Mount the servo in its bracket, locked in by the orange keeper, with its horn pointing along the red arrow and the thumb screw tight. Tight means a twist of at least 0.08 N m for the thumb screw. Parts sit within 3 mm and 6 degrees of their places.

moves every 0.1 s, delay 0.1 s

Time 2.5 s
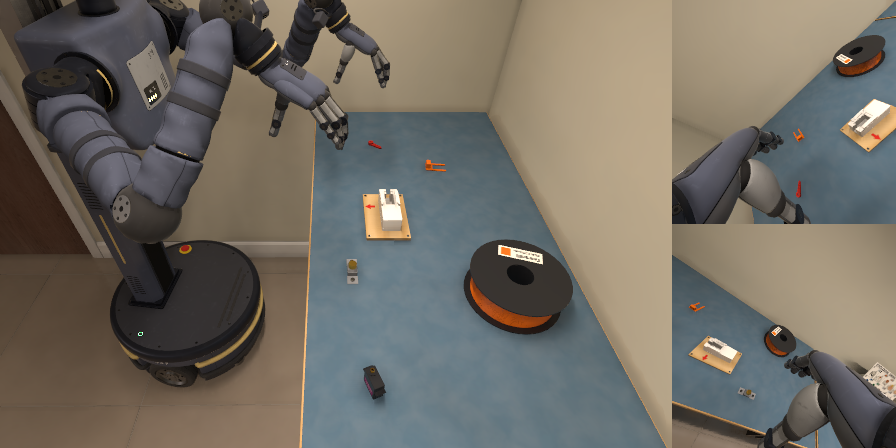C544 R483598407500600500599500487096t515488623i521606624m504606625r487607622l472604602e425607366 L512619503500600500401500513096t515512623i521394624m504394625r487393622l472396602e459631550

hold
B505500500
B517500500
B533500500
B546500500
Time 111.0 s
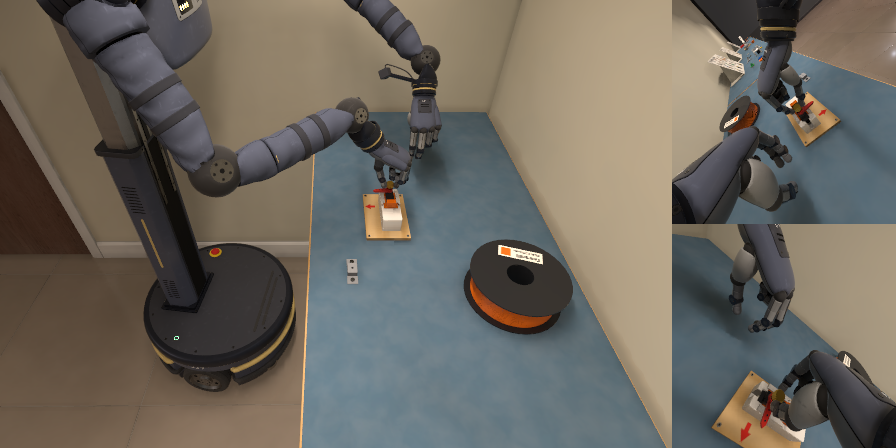C544 R530661452500600500600500504007t517531624i516562626m507545570r490541561l478541556e442614401 L548657483500600500503500600026t515473625i524433626m507432625r490460566l478461559e495569543

Rt491500500i509500500
Rt487504500i513496500
Rt488506500i511494500
Rt495507499i504493499
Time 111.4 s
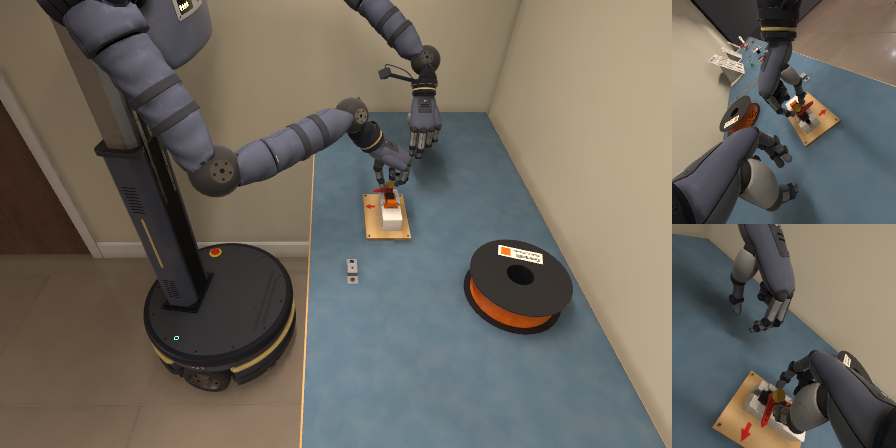C544 R530661452500600500600500504010t511529624i522564626m507545570r490541561l478541556e442614401 L548657483500600500503500600026t515473625i524433626m507432625r490460566l478461559e495569543

Rt503509499i498492498
Rt508510498i494490497
Rt509506500
Rt508505499
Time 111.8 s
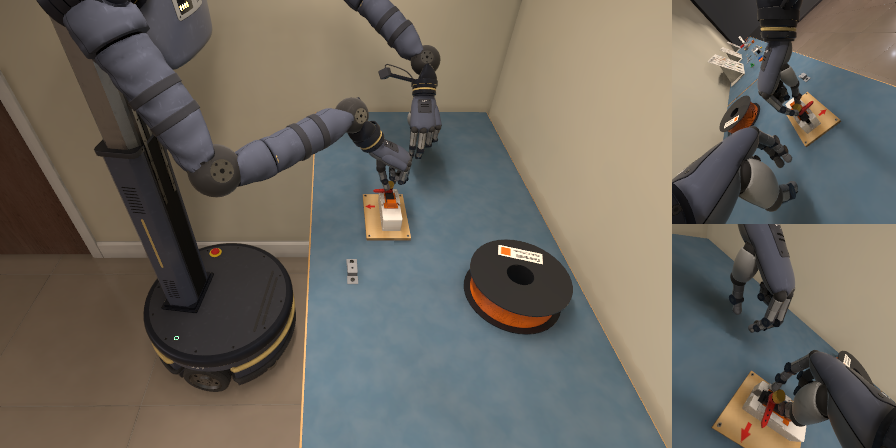C544 R530661452500600500600500504000t505538624i527556625m507545570r490541561l478541556e442614401 L548657483500600500503500600026t515473625i524433626m507432625r490460566l478461559e495569543

Rt508505499i496493497
Rt508506498i495493497
Rt509506498i494493497
Rt510507498i495493497
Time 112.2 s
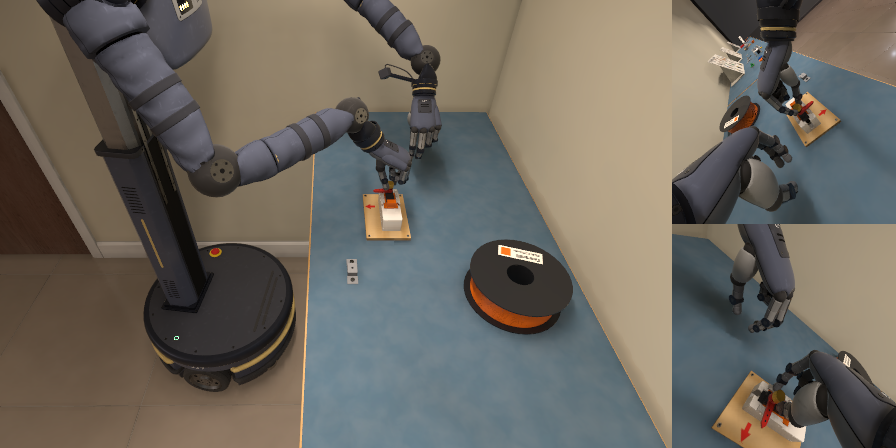C544 R530661452500600500600500504001t508535624i525557625m507545570r490541561l478541556e442614401 L548657483500600500503500600026t515473625i524433626m507432625r490460566l478461559e495569543

Rt509508497i495492497
Rt508510497i496491497
Rt507510497
Rt504500500i498500500
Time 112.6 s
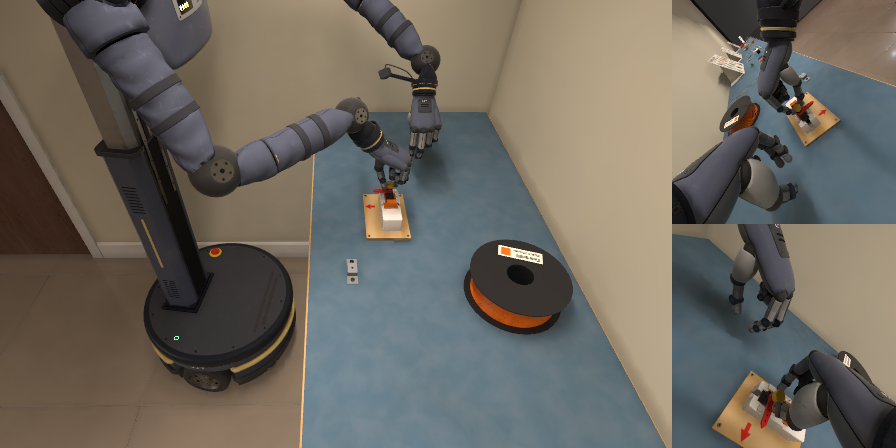C544 R530661452500600500600500504005t514532625i517560626m507545570r490541561l478541556e442614401 L548657483500600500503500600026t515473625i524433626m507432625r490460566l478461559e495569543

Rt502498500i499503500
Rt502496499i499504499
Rt499497499i501503499
Rt493498500i506502500
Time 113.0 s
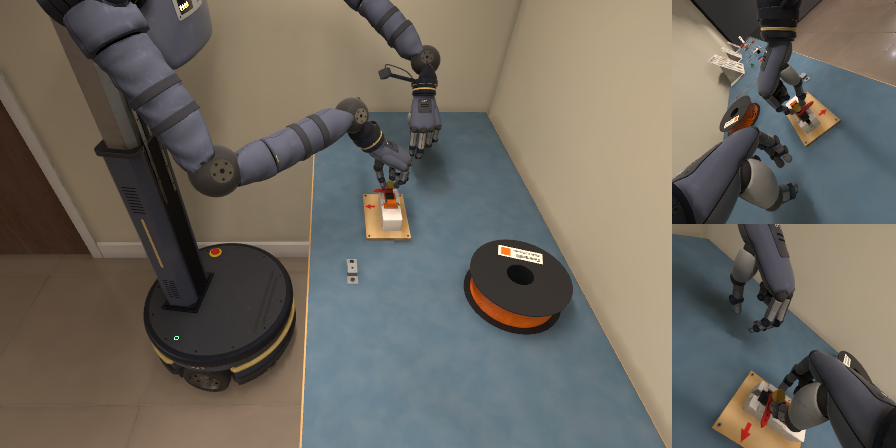C544 R530661452500600500600500504009t517530624i515563625m507545570r490541561l478541556e442614401 L548657483500600500503500600026t515473625i524433626m507432625r490460566l478461559e495569543

Rt488502500i512498500
R500500500t487506500i512495500
Rt492507500i507493500
Rt500508499i500492499
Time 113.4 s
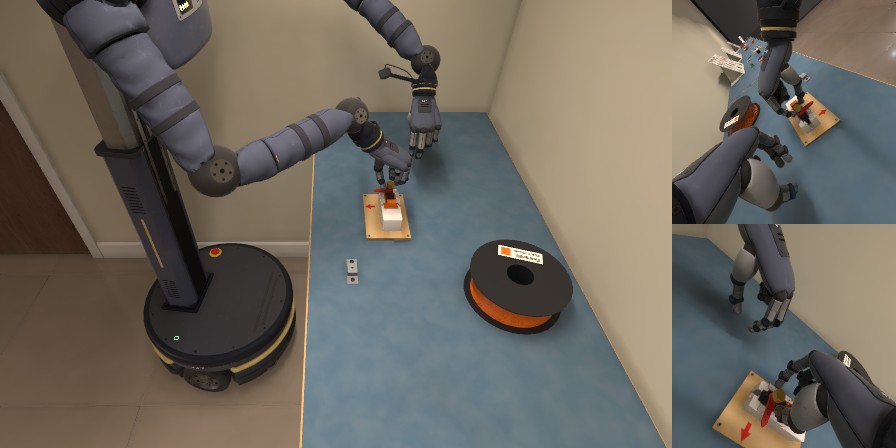C544 R530661452500600500600500504008t506531624i527562625m507545570r490541561l478541556e442614401 L548657483500600500503500600026t515473625i524433626m507432625r490460566l478461559e495569543

Rt506510499i495490498
Rt508510498i495490497
Rt508506500i496493498
Rt508505499
